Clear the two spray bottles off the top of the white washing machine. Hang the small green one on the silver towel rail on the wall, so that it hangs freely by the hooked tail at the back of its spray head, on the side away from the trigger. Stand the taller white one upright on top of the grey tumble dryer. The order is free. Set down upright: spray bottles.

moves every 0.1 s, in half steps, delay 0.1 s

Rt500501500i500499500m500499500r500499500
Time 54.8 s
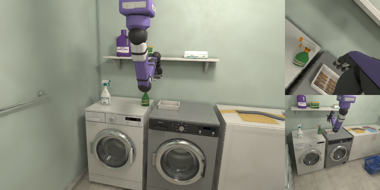C514 R534563658498600501527499596093t515490622i521603619m504605623r487605619l472601598e506560570

R496500509502498499500t500509500i500492502m500491500r500491500l500494503
R487498523504494498500t500512500i500490503m500488500r500488500l500492504
R473498542507488496500t500511500m500488500r500489500l500493504
R459496559510484492500t500507500i500491502m500495500r500496500l501495503
R445498571511480487500t500504500i500497501m500495500r500496500l501498501
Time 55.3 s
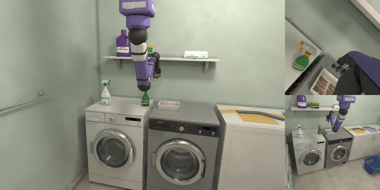C514 R531563664499600505522496597075t515502622i521593622m504592623r488593620l472594602e505559572

R438500579512478484500t500503500i500496501r500496500l500497501
R446500568510482485500l500497501
R462500543508490489500t500503500i500495501e494498506
R483502519503496494500t501514499i500491501m500496500e512506489
R490504503501498497500t500503500i500499500m500498500e517506489
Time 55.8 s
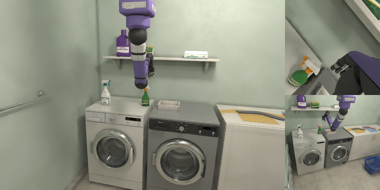C514 R520562680510599512507487599065t515508622i521586623m504588623r488589620l472589604e500556578

R490500503t500509499i500496500m500496499e509502495
Rt500493500i500505499m500502500e503500496
Rt500493500
hold
hold
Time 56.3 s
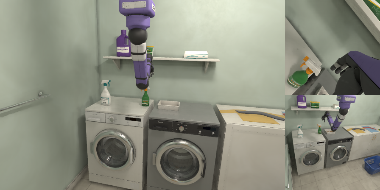C514 R519563680510599513507487599064t515509622i521587623m504588623r488589620l472589604e502557577

hold
R492504514502498499500
R481508531504496500500
R470516553505494497500
R463524566506494494500
R456526574508494489500
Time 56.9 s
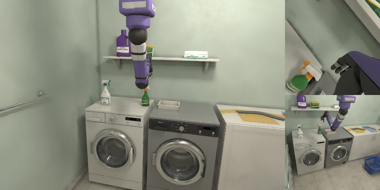C514 R516564686510598515504484599066t515507622i521588623m504588623r488589620l472589604e501556579

R458524573507494483500
R461516567503496476500
R463514557500498470500
R466518542497500465500
R470526525493504463500
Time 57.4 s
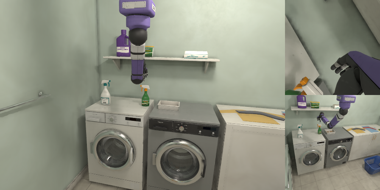C514 R506569703524595519497482598066t515507622i521588623m504588623r488589620l472589604e490548590

R476528511488506461500
R482528501486508462500
R488524491486508466500
R491518484489506472500
R496510484490504478500
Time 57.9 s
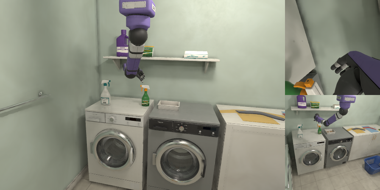C514 R503575705553585508498492600066t515507622i521588623m504588623r488589620l472589604e478539597

R498506488494504485500
R497502495495502491500
hold
hold
hold
